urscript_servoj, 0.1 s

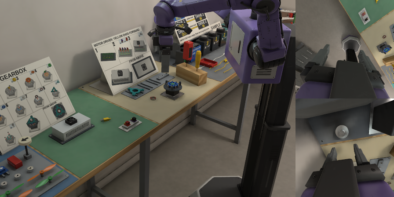R joints 128 60 -8 64 -17 -60 113, 421 -670 79, 0 0 -100, -75 66 0, 56. L joints 163 26 19 101 -5 -87 48, 480 251 374, 0 0 -100, 0 -100 0, 94. Torso joints 844. Base. Camera 606 1484 895, -5 -88 -48, -100 4 2
servoj([2.2394, 1.0396, -0.1349, 1.1084, -0.2897, -1.0514, 1.9654]) # right
rq_move(104) # right
servoj([2.8534, 0.4483, 0.3307, 1.7583, -0.0912, -1.5136, 0.8366]) # left
rq_move(0) # left
set_torso([0.844])
set_base([0.000, 0.000, 0.0000])

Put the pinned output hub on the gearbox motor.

servoj([2.2286, 1.0400, -0.1293, 1.1095, -0.2920, -1.0397, 1.9649]) # right
servoj([2.8519, 0.4473, 0.3312, 1.7569, -0.0905, -1.5141, 0.8367]) # left
set_base([0.000, 0.000, 0.0001])
